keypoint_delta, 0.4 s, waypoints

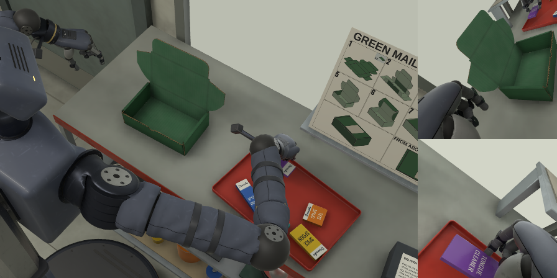R 199 1305 815, 0 100 0, 64 0 77, 21, tips 15 21 124, 15 70 125, 6 44 64, -10 41 57, -21 41 52. L -352 1200 1084, 16 99 3, -97 17 -15, 41, tips 15 -9 125, 15 -85 125, 6 -44 74, -10 -40 66, -21 -39 59. Base. Camera 1370, 0 83 56, 100 -1 0

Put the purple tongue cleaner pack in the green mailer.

R438443532508499511489500488t501514497i501487497m500501498r500501499l500500500 L500500501495501499504500500t500500500i500500500m500500500r500500499l500500500 B500500501
